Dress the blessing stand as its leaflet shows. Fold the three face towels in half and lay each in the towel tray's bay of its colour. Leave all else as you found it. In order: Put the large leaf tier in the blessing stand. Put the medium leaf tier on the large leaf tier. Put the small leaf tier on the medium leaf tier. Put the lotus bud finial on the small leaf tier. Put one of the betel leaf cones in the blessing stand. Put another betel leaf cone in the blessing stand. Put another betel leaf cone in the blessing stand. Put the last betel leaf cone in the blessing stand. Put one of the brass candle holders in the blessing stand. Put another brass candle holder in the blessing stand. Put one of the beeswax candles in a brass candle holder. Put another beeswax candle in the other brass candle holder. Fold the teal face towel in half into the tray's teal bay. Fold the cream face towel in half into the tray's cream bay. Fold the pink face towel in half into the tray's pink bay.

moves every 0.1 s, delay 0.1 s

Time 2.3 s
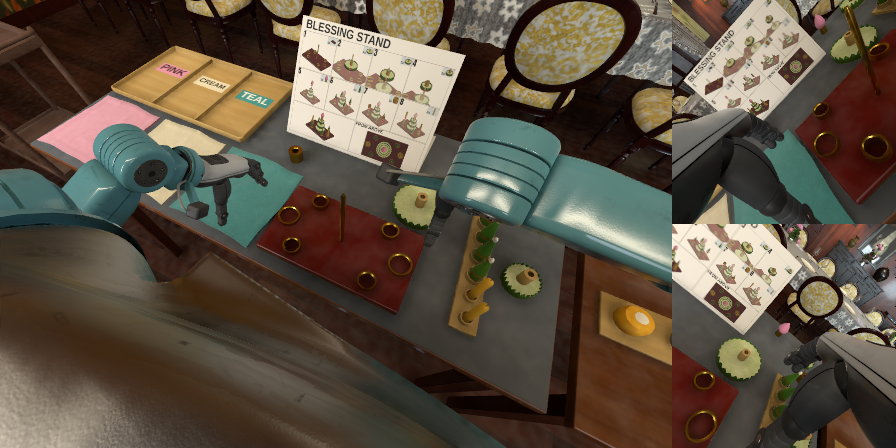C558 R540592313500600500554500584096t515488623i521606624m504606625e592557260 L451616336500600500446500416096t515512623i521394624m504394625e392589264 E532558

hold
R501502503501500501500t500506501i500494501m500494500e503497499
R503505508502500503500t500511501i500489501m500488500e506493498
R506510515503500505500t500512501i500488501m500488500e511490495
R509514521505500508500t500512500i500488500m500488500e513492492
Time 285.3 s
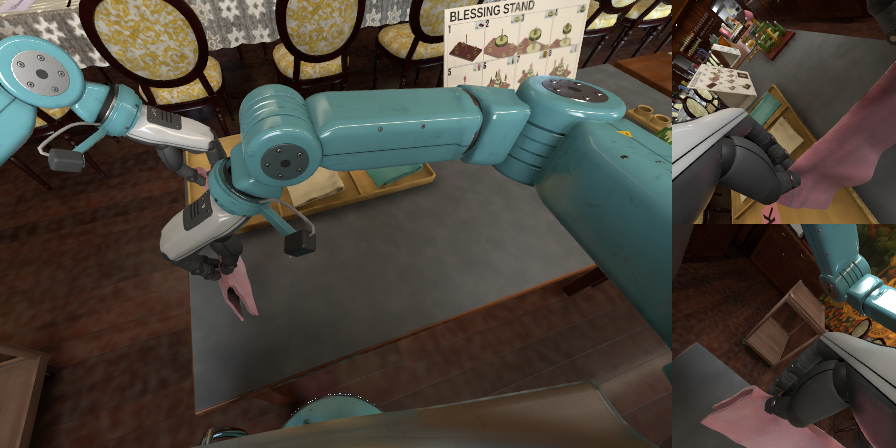C555 R456589294491600502404492473000t516535624i522550625m504549625e554549314 L442588337497600508406500466000t515462623i518446625m504449624e383559270 E492555

R477499521503502505500m501492496 L475499520505499502500
R476500521503502504500 L476500520505499502500
R476500520503502504500m501491495 L476500520505499502500e499494501
R476501520503503505500 L475500519506499502500
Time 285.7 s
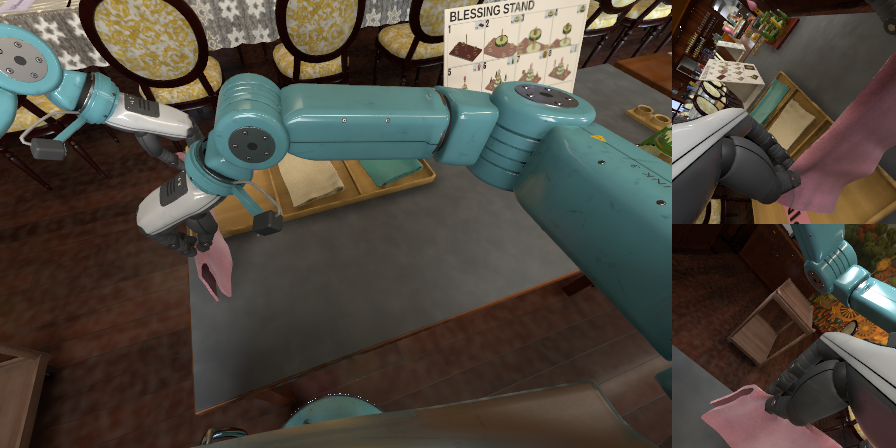C555 R445588303485599506404487475000t516535625i522550626m504550625e547550313 L431588345495599515406500465000t515462623i518446625m504449624e383558270 E492555

R477501521504503505500i497480490 L475500519506499503500
R476502521504503506500 L476501520506499503500m500508497
R476502521504503506500e484498497 L476501520507499503500i502517493
R476503520504504505500e484491497 L476502520507499503500
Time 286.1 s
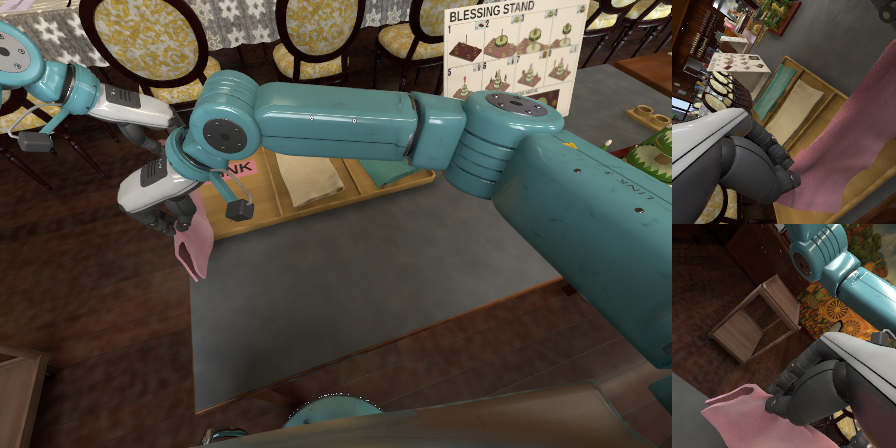C555 R435588312478597511404481478000t516536625i522550626m503550625e540551312 L420588354491597523407500464000t515462623i518446625m504449624e383556271 E492555

R477502520505504505500e483494496 L476501520507499503500t502477490i499518492
R477502521505503505500e482501494 L477501520506499503500i494516493m501507496
R476503521504503505500e480505492 L476502520506499503500
R476503521504503505500e479505490 L476503520506499502500t502477490i497517492
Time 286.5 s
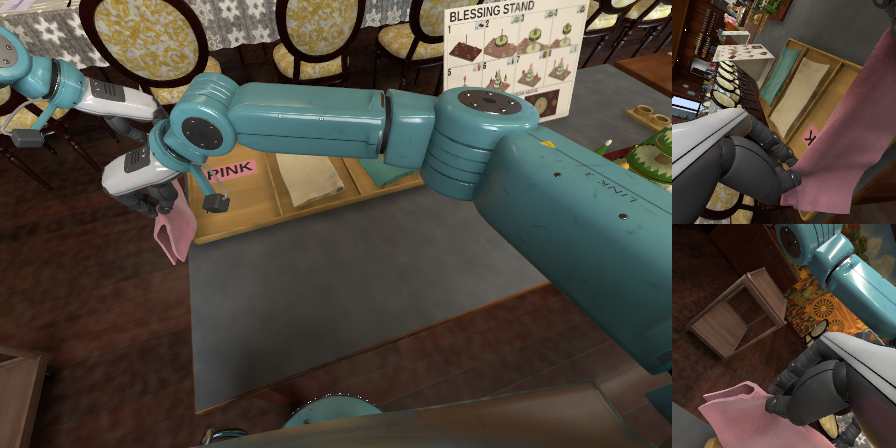C555 R425589321473595518405476481000t516536625i522550626m503549625e533549310 L410589363487594531407500463000t516462623i521447625m504451624e384556272 E492555

R476503520504503506500e478505489 L476502520506499502500i499518492
R476503520504503506500 L476502520507499503500
R477503519504503505500 L477502520506499503500
R479503518504503504500e475499486 L479502518505499503500
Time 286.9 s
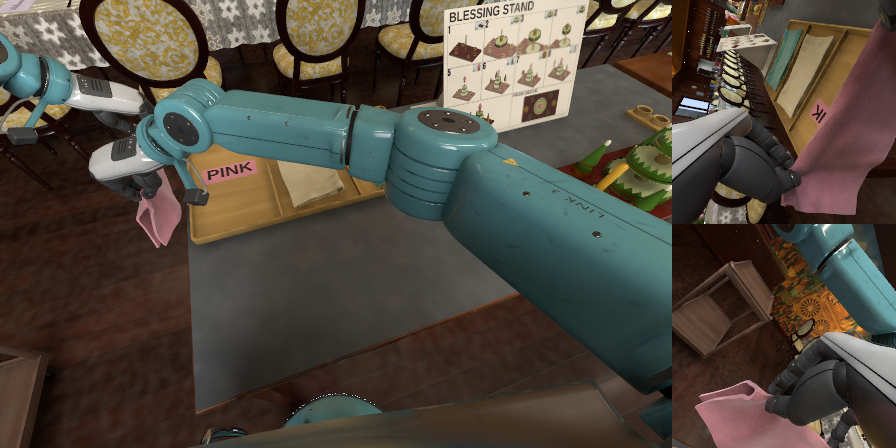C555 R415590330467591524406470484000t516536625i522550626m503550625e523551305 L400590372484590539408500462000t516462623i520447626m503451624e388555276 E492555

R483502514504503503500e479497487 L484501514505499502500t502476490
R489501510503502502500e484499489 L488501510
R493501506502501502500e490500493 L493501506502500501500
L497501503m501507497
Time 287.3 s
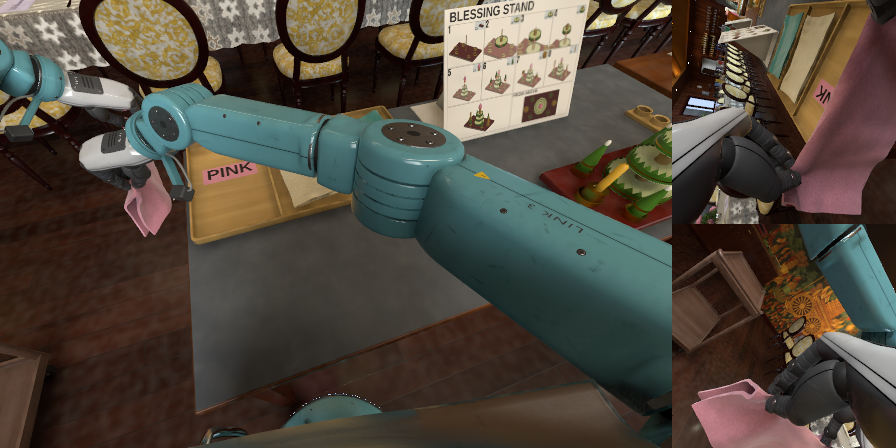C555 R408590336464589528407467486000t516536625i522550626m503550625e514551300 L393590377482588544408500461000t516461623i520447626m503451624e392552280 E492555

Li499519492
hold
Lm502508496
L500500500t501475490
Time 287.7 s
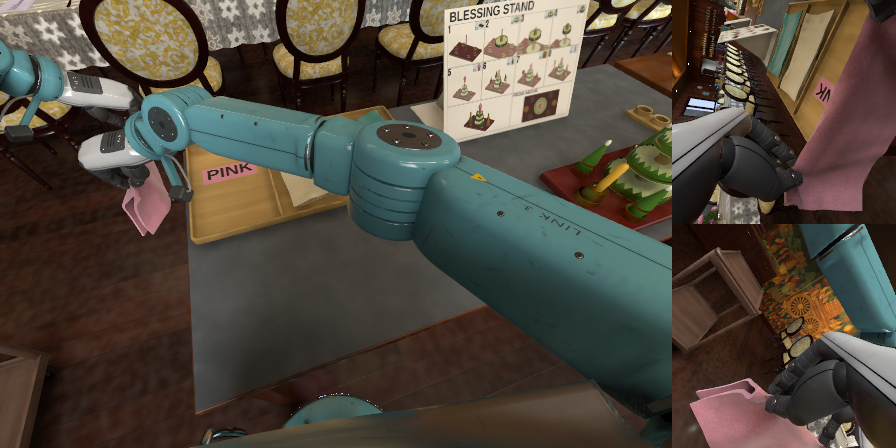C555 R408590336463588529407466486000t516536625i522550626m503550625e513551299 L393590377481588544408500461000t518462624i525448626m503451625e392552281 E492555

hold
hold
Lt500475489m499509495
hold
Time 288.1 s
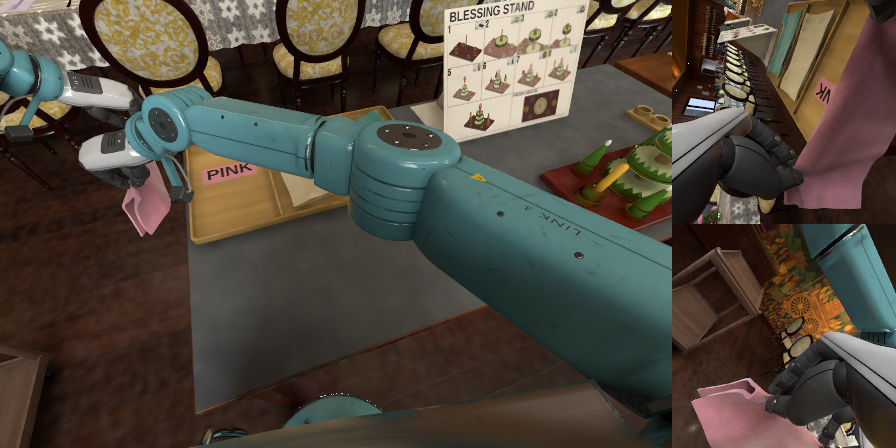C555 R408590336463588529407466486000t516536625i522550626m503550625e513551299 L393590377481588544408500461000t519462624i526448626m506450625e392552281 E492555

hold
hold
Li494518492
hold
Li495519491
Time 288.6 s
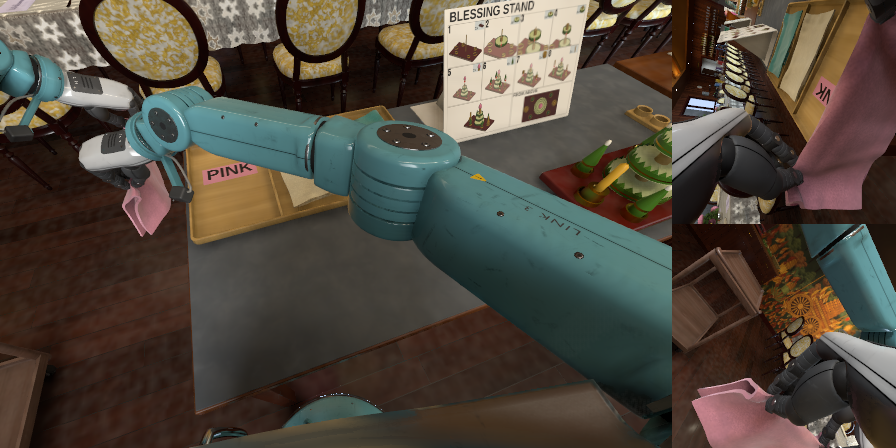C555 R408590336463588529407466486000t516536625i522550626m503550625e513551299 L393590377481588544408500461000t518461624i524447626m504451625e392552281 E492555

Li498520491
hold
hold
hold
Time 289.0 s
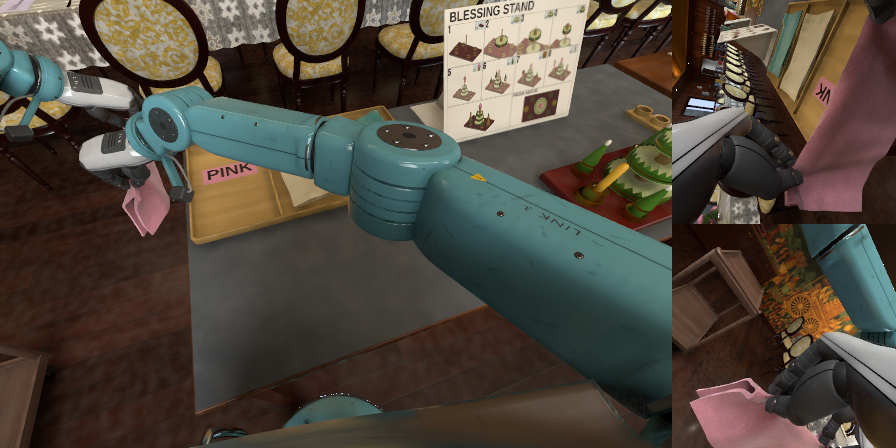C555 R408590336463588529407466486000t516536625i522550626m503550625e513551299 L393590377481588544408500461000t518462624i524447626m504452625e392552281 E492555

hold
Lt500474489
hold
hold
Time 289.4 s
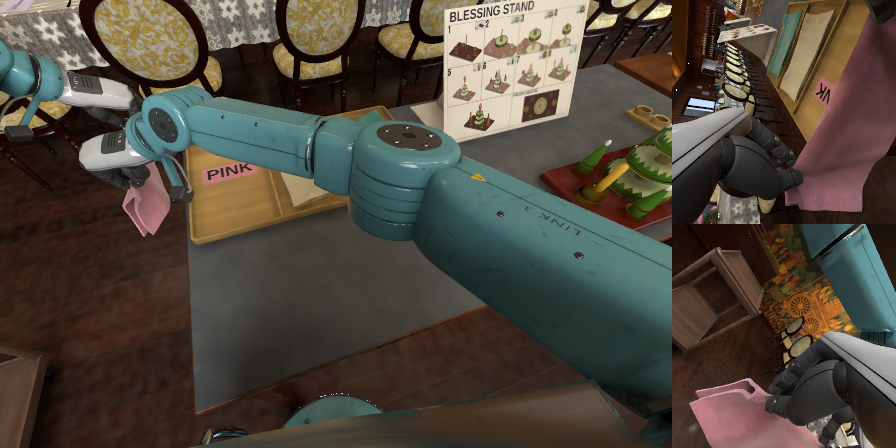C555 R408590336463588529407466485000t516536625i522550626m503550625e513551299 L393590377481588544408500461000t518461624i524447626m504452625e392552281 E492555

hold
hold
R501503500 L501503501m501509496
R503506501 L503506502500499500500
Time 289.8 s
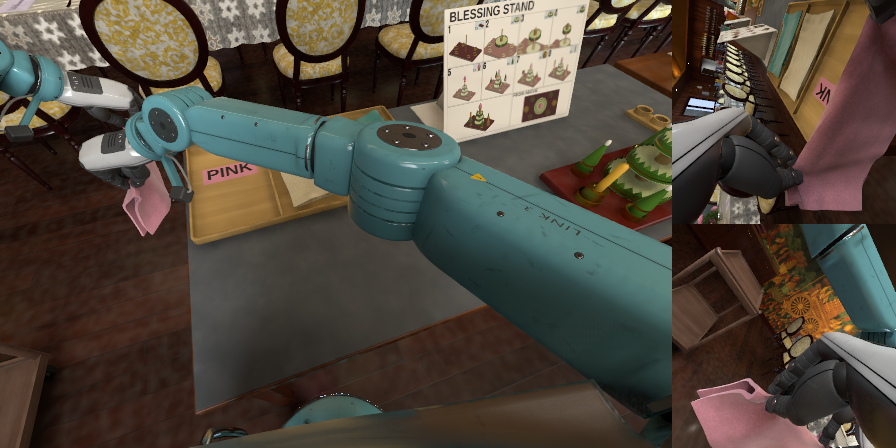C555 R408590336463588529407466485000t516536625i522550626m503550625e513551299 L393590377481588544408500461000t518461624i524447626m504451625e392552281 E492555

R505510503500499500500 L506509503i495520491
R507511503500498500500 L508511503500499501500
R510511504500499499500 L511512504i495521491
R513510505500500498500 L513510505501499500500
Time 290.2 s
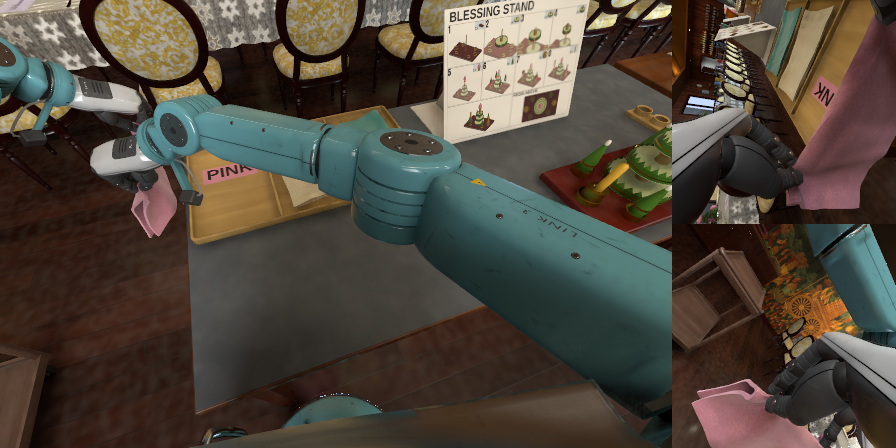C555 R410594337463588529407466484000t516536625i522550626m503550625e514553299 L395594378480588544408500460000t518461624i523447626m504452625e393554281 E492555

R514509505500500498500 L515509505t500473488
R515508505500500498500 L515508505t501472488i496521491m501509495
R515508505501500497500 L515507505
R515507505501500497500 L515507506
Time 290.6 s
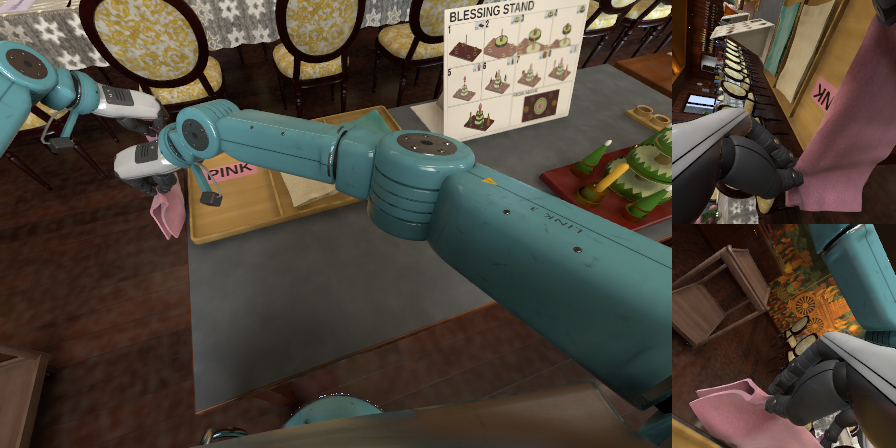C555 R416598339465589529406469484000t516536625i522550626m503550625e519555302 L401598380480587544409500459000t518462625i522449626m503453625e395557282 E492555

R514507505500500497500 L516509506
R515509505500500497500 L515510505
R514510504500500497500 L514510505501500501500
R514511504500500497500 L513510505
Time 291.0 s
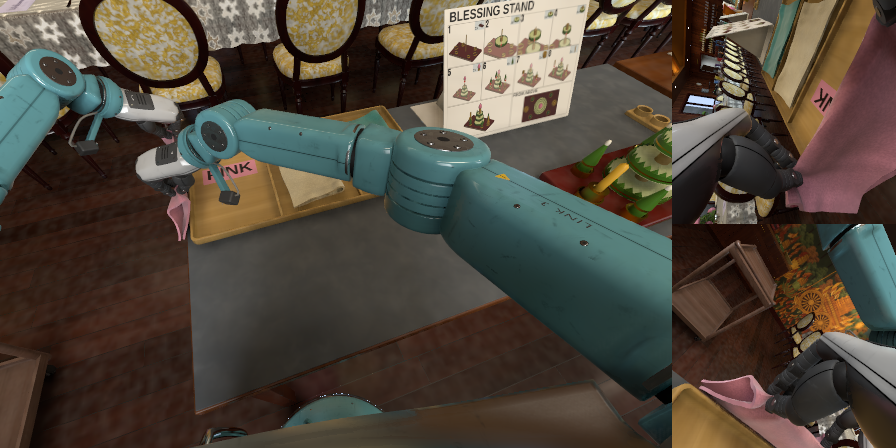C555 R422601341469590530405473484000t516536625i522550626m503549625e524556304 L408601383480587544409500459000t517462625i522448626m502454625e399558284 E492555

R513512504501500497500 L513511504
R512512504501500497500 L513512504
R511511504500500497500 L512513505501500500500
R512512505500500497500 L512513505
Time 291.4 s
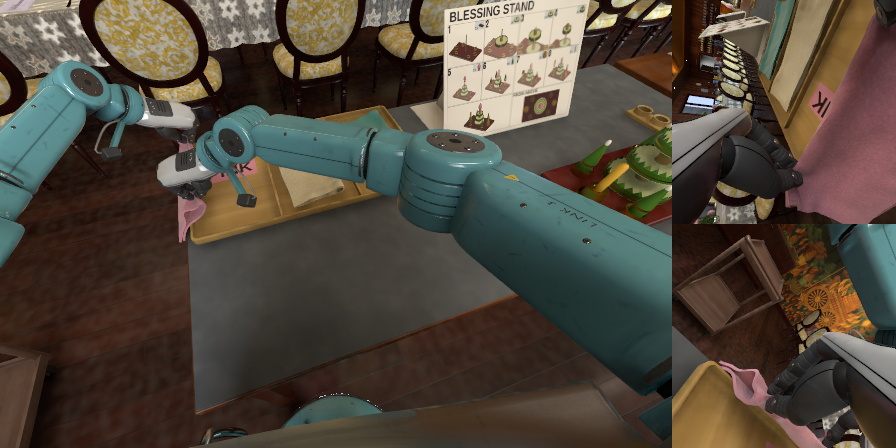C555 R428606343473591530404477483000t516536625i522550626m503549625e528558306 L413606384479587545409499459000t517462625i522448626m502454625e402560285 E492555

R513512505 L512512504
R513512504500500498500e508501503 L513512504
R513511504501500497500 L513512505
R513510504501500497500 L514511505
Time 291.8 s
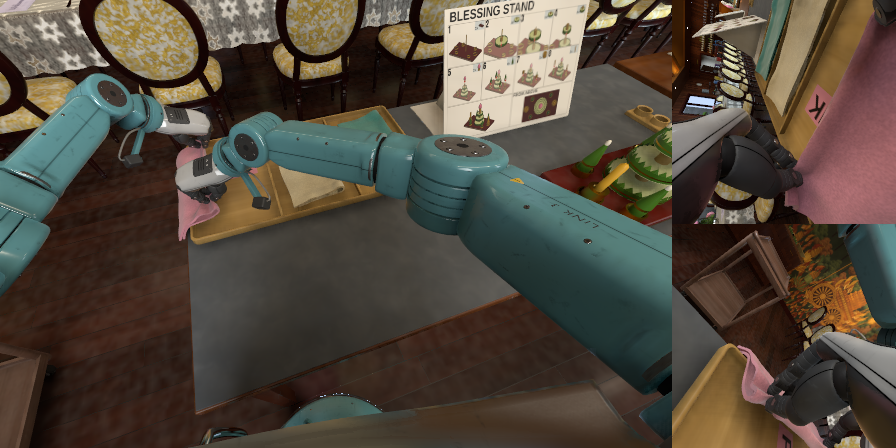C555 R433612345476592530403480483000t516536625i522550626m503549625e531560306 L418611386479587546409500459000t517462625i522448626m502454625e407562287 E492555

R514510504500500497500 L514509505501500500500
R515509505500500497500 L515509505
R515507505 L515508506501500501500
R516506505500500498500 L516506506
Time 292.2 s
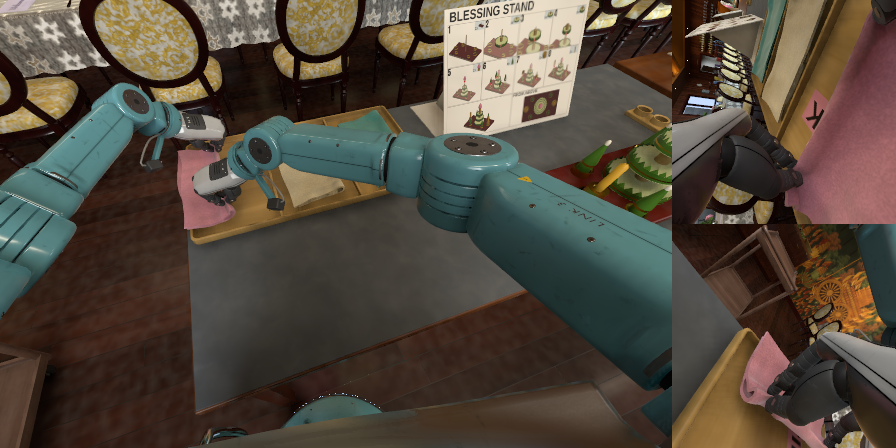C555 R439616347480593531403485483000t516536625i522550626m503549625e534561307 L425615388479586546409500459000t517462625i522448626m502454625e412563289 E492555

R516505505501500498500 L517504506
R516504506501500497500 L516504506
R515503505 L514504506
R513503505500500498500 L513503505501500500500
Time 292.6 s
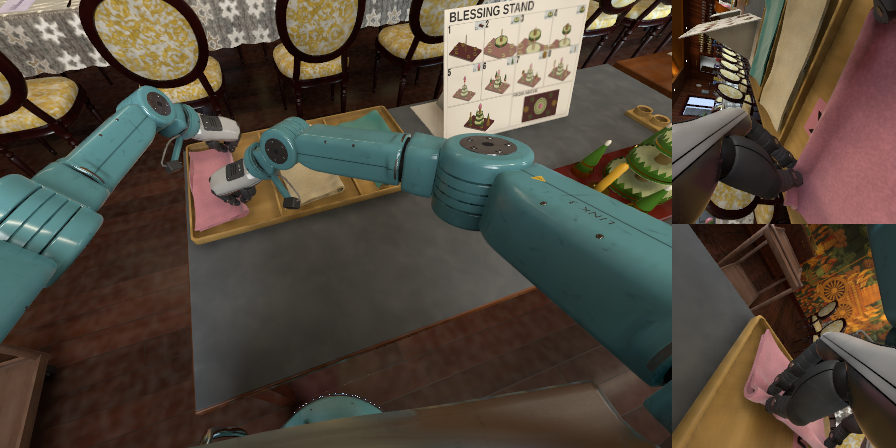C555 R446618349483593532402488483000t516536625i522550626m503549625e539561309 L431618391479586547409499459000t517462625i522448626m502454625e419562292 E492555

R509502503 L510502504
R506501502 L506502502
hold
hold
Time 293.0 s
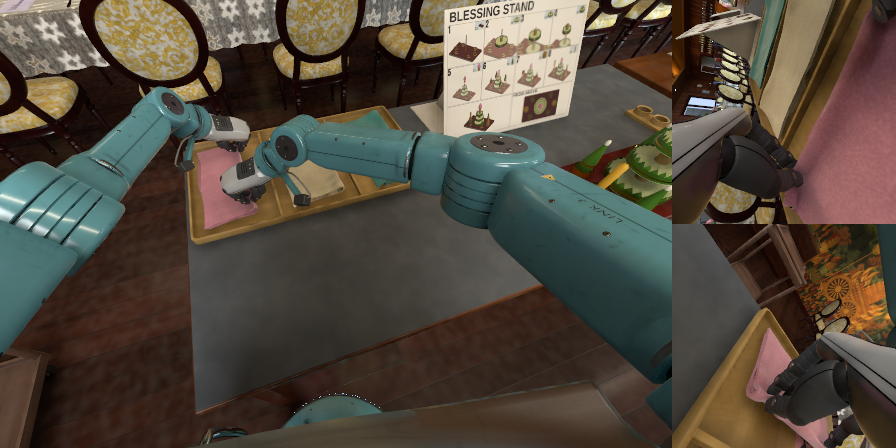C555 R450619351484593532402490483000t516536625i522550626m503549625e542562309 L436619392479586547409500459000t517462625i522448626m502454625e425560294 E492555

hold
R503500500i497481491 L502500501t501472488
R506500501t501519493i498489495m501498498 L506500502t500481492i498512494m502502497
R510500503t500502498i499505500m501510500 L510498502501500500500t499499498i500494500m501488500
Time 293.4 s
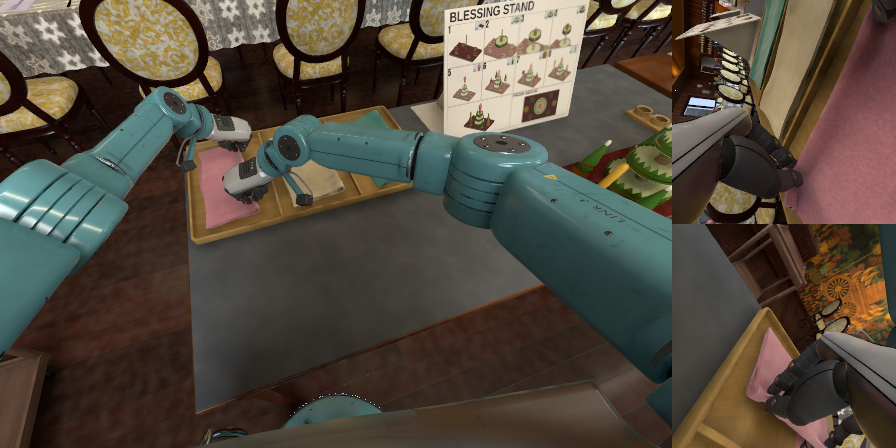C555 R451619351484593532402490483000t516536625i522550626m503549625e543562309 L437619393479586547409500459000t517462625i522448626m502453625e426560294 E492555

R513498504t499491500i500516501m501517500 L512496503t498511500i500487499m501482501
R514496505499501499500t500488500i500516499m501515499 L513496503501499501500t498515500i500482500m501485500
R513492505499501498500t500488501i500515499m501511500 L516493503501498501500t499514501i500487499m501487500
R511489502499500498500t500495500i500506499m500505500 L512490500t500506500i500495499m501494500
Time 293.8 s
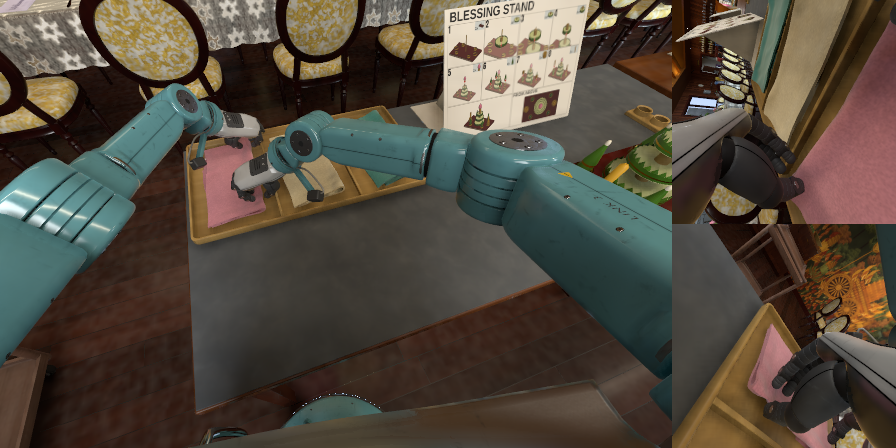C555 R456618353486594531402490483023t515528624i521565625m504566625e547561310 L442617394477585548409500458023t515472624i521432626m504436625e428560294 E492555

R509486498498500498500m500501500e510487505 L509487497t500501500i500501499m500497500
R507483494498500497500 L507485493499499499500i500502500e479501496
R506481491498501497500 L505483491497499498500
R505481488497501497500 L503481488496500498500
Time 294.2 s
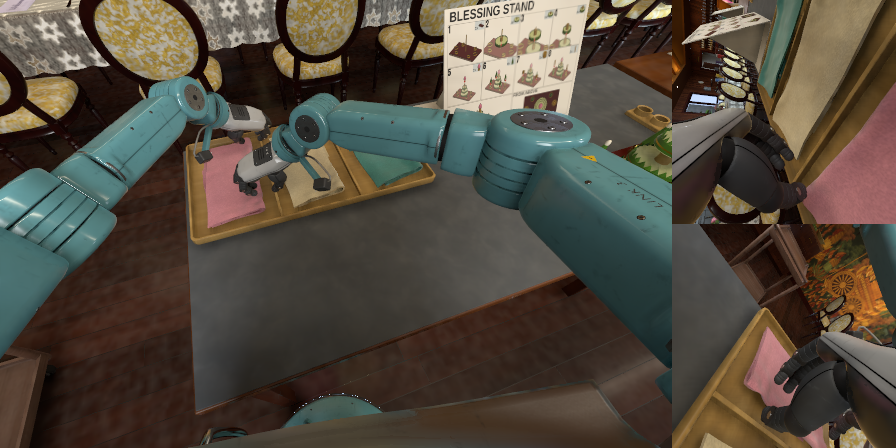C555 R460612351489595530402494484029t515525624i521569625m504568625e551556312 L446611392477585547410500456029t515475624i521431625m504432625e422562292 E492555

R505481486497501496500 L502481485496500498500
R506480484496502496500 L500481482495498497500
R506480481494503497500 L498482480494497497500
R507483481494504497500 L497484480495497497500
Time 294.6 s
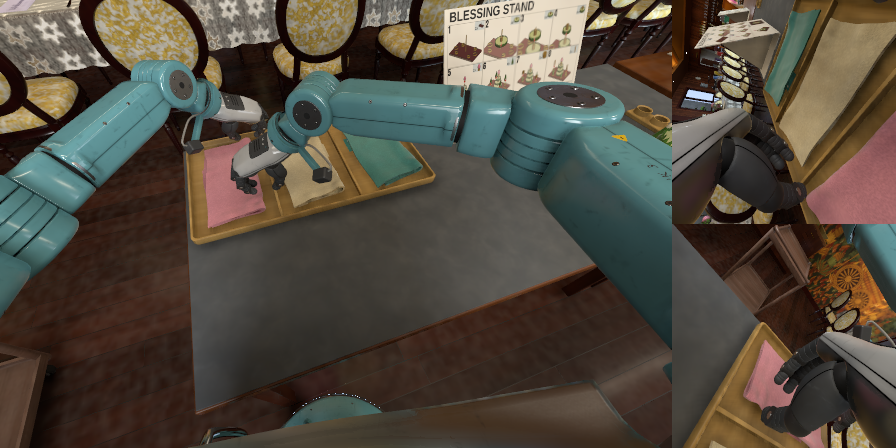C555 R463603345494597525401498487029t515525624i521569625m504568625e555550314 L446603385479589541411500455029t515475624i521432625m504431625e413560290 E492555

R507486483494504497500 L497486481495498497500
R505490486 L498490486496498498500
R503493491497501499500 L499493491497499499500
R502496496 L499497496
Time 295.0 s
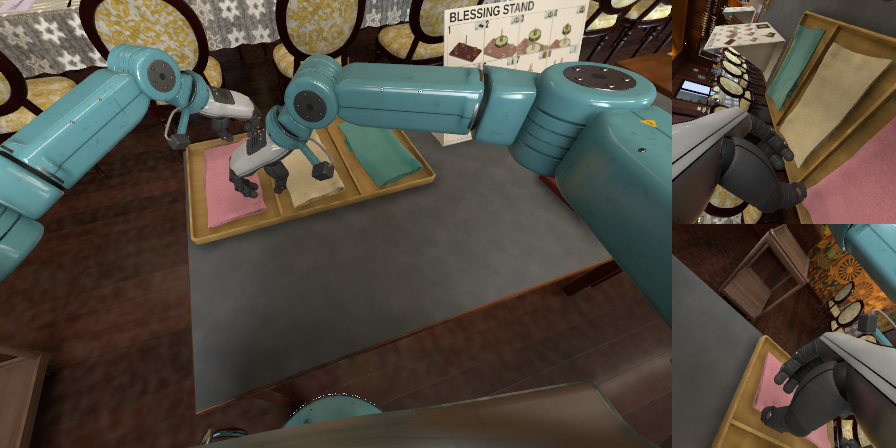C555 R465598338498598519400500491029t515525624i521569625m504568625e558546315 L445598378481592535412500452029t515475624i521432625m504431625e405560287 E492555

hold
L500500500
hold
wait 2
R504500497499502500500t500497500i500503500m500504500 L497499493499498499500t500503500i500496500m500497500
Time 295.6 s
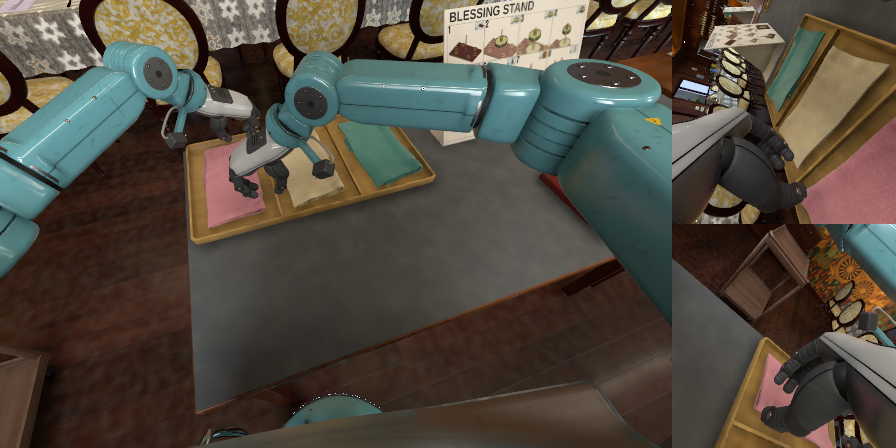C555 R466597337499598517400500491029t515525624i521569625m504568625e559545315 L445598377481592534412500452029t515475624i521432625m504431625e404559287 E492555

R509498493498504500500t500491500i500509500m500509500e511494500 L494497485498497498500t500509500i500491500m500491500
R516496489498505500500t500486500i500514500m500514500e518491500 L489495475497495497500t500514500i500486500m500486500
R520494487497507500500t500483500i500516500m500517500 L486494467496493497500t500517500i500484500m500483500
R524494485496508500500t500482500i500517500m500517500 L483493462495492496500t500518500i500483500m500483500e467499476
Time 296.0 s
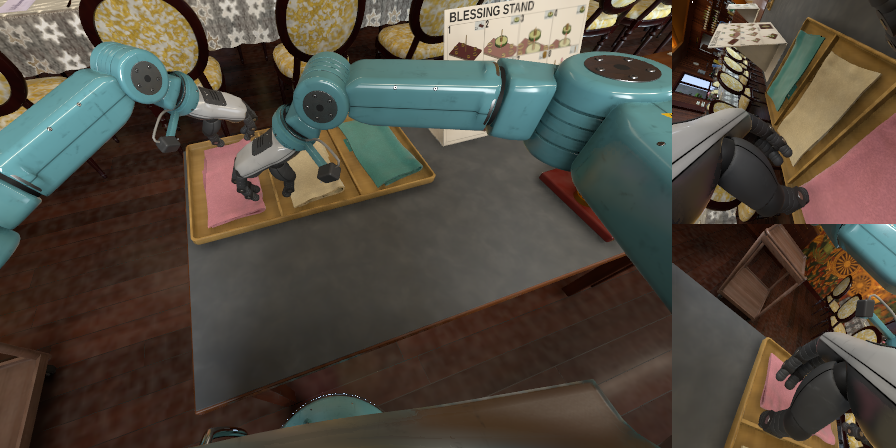C555 R469597334499599515400500496045t515517624i521577625m504577625e563543314 L443596371482593531415501448045t515483624i521423625m504423625e399560283 E492555

R526494484496509500500t500482500i500515500m500518500 L482492460494492496500t500518500i500482500m500483500e468496474
R527494484496509500500t500482499i500514500m500517500 L482493459493492496500t500518499i500486500m500483500
R528494485496509500500i500509500m500513500 L483493459494492495500i500491499m500487500
R529495486496508500500i500507499 L482494458494492495500i500494499
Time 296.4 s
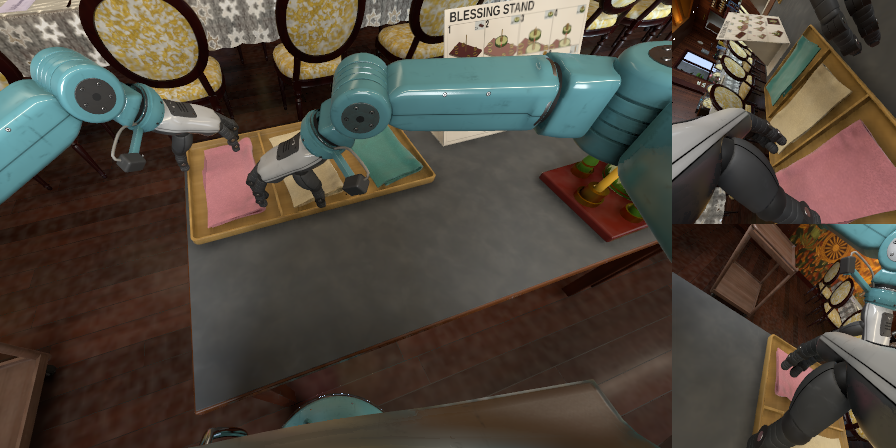C555 R480594328501599510400500509090t515494624i521598625m504600625e575540313 L436593354484596522421501438090t515506624i521400626m504401625e385559272 E492555

R529496488497508500500m500502500 L482495458494492496500
R529496489497509500500t500499500 L482496458494491496500
R530497490498509500500 L482497458495490495500
R531497491498509500500 L482498457495490495500
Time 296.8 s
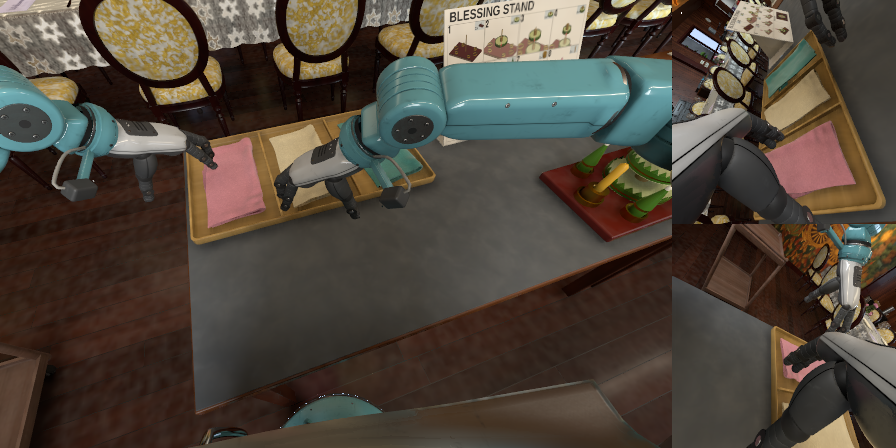C555 R492592322501600506402500521096t515488623i521605624m504606625e588540309 L428591336488598513430501429096t515512623i521394624m504394625e374558258 E492555

R531498492497508501500 L482498457496490495500
R532498493497508501500 L483498458496490495500
R531498493498508500500e527495481 L483498459496490495500
R528498494498508500500 L484499461496491495500
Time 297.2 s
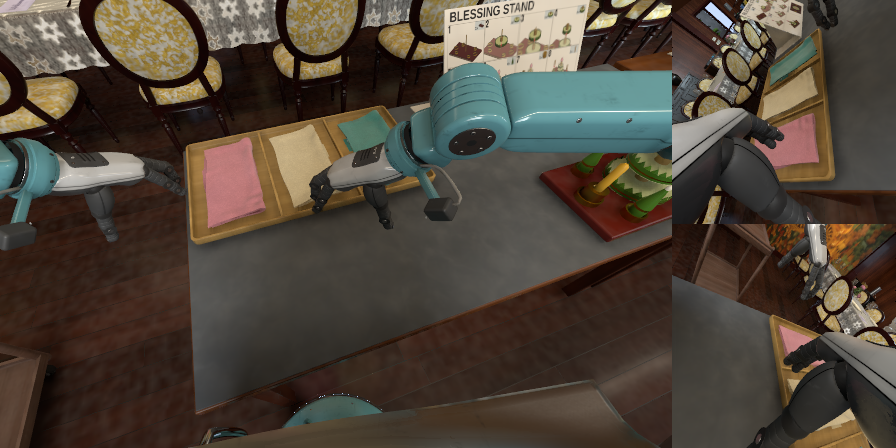C555 R506591318500600502406499534096t515488623i521605624m504606625e601540301 L421590318493600506441501419096t515512623i521394624m504394625e366552239 E492555

R525498495498507500500 L486499466496493496500
R519499496499505500500 L490500475497495497500
R512499497499503500500 L493500484498496498500
R506500499 L496500492
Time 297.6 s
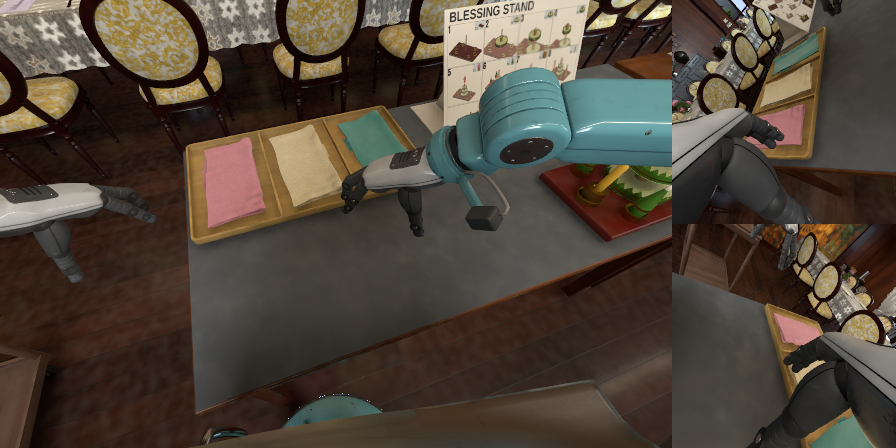C555 R516590316500600501410499543096t515488623i521605624m504606625e610539294 L416590304499600502450501413096t515512623i521394624m504394625e363541223 E492555

hold
L500500500499500500500
hold
hold
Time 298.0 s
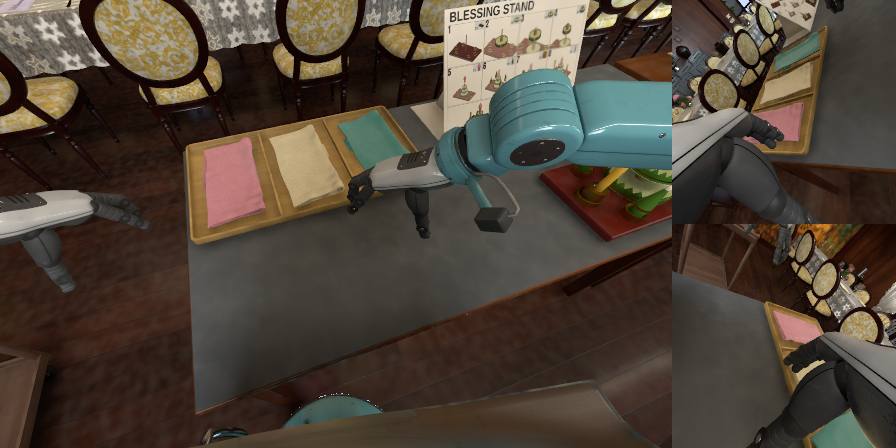C555 R518590316500600500410500544096t515488623i521605624m504606625e611539292 L415590301500600500452500412096t515512623i521394624m504394625e363539220 E492555

hold
hold
hold
hold
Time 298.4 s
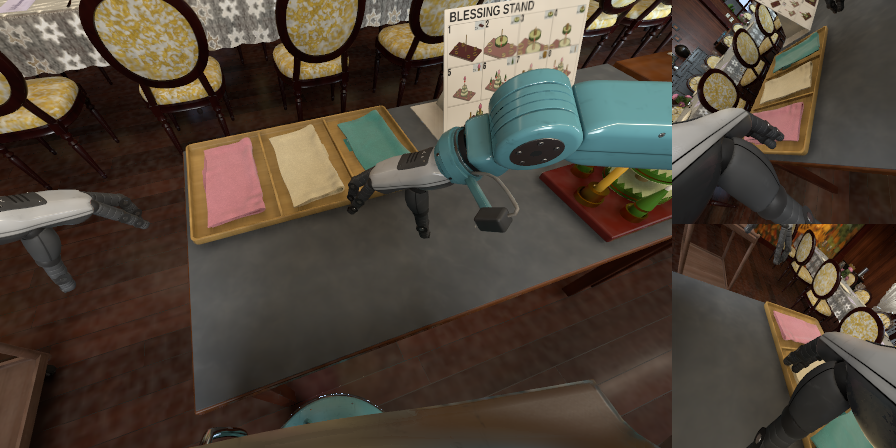C555 R518590316500600500410500544096t515488623i521605624m504606625e611539292 L415590301500600500452500412096t515512623i521394624m504394625e363539220 E492555

hold
hold
hold
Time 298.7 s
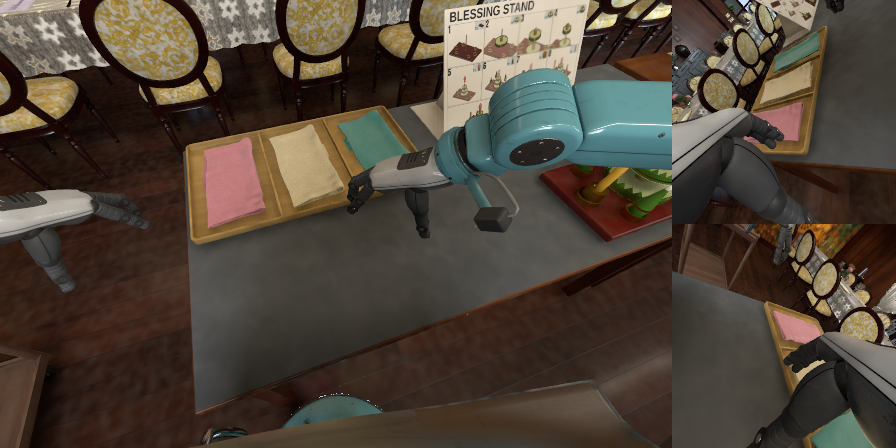C555 R518590316500600500410500544096t515488623i521605624m504606625e611538292 L415590301500600500452500412096t515512623i521394624m504394625e363539220 E492555

hold
hold
hold
hold
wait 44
done
